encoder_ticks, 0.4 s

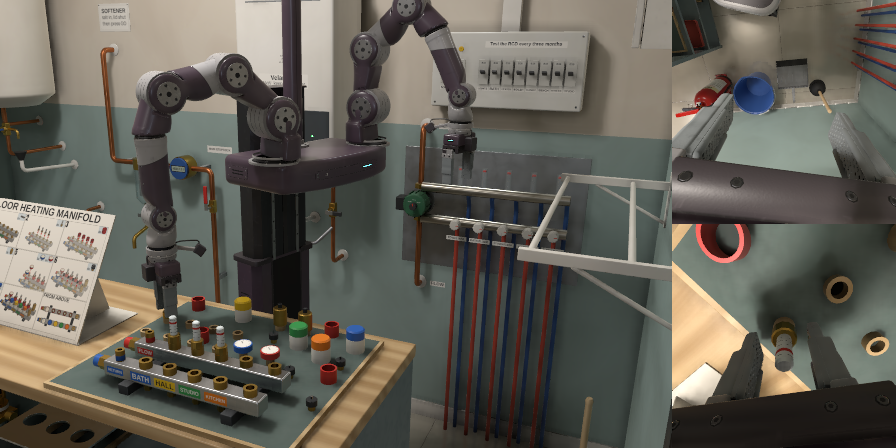R joints 104 48 42 92 -1 -1 1, -11 -484 910, 0 1 -100, 97 -24 0, 45. L joints 15 0 35 119 0 26 -15, 322 256 1154, 0 0 -100, 0 100 0, 94. Torso joints 912. Base. Camera 1166 -1248 1505, -62 73 -28, 76 65 0
3227,2598,2524,3090,2035,2031,2064,45,2216,2053,2441,3398,2049,2349,1879,94,912,0,0,2048

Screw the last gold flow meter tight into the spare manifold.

3226,2620,2529,3072,2057,2021,2040,0,2215,2052,2442,3398,2048,2348,1880,94,912,0,0,2048
